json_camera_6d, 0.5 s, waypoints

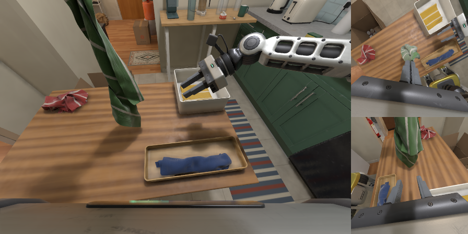R 36 -95 404, -81 42 41, -13 -80 58, 38. L -192 -222 193, 10 39 92, 80 52 -31, 2. Base. Head 0 54. Camera 1339, 0 -58 -81
{"right": {"position": [0.036, -0.095, 0.404], "rotation": [-0.571, -0.420, -0.705, -0.128, -0.803, 0.582], "gripper": 0.038}, "left": {"position": [-0.192, -0.222, 0.193], "rotation": [0.594, -0.763, 0.255, 0.798, 0.518, -0.308], "gripper": 0.002}, "base": [0.000, 0.000, 0.000], "head": [0.000, 0.948]}

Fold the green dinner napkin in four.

{"right": {"position": [0.036, -0.095, 0.404], "rotation": [-0.571, -0.420, -0.705, -0.128, -0.803, 0.582], "gripper": 0.039}, "left": {"position": [-0.192, -0.222, 0.193], "rotation": [0.589, -0.766, 0.257, 0.802, 0.514, -0.305], "gripper": 0.000}, "base": [0.000, 0.000, 0.000], "head": [0.001, 0.947]}
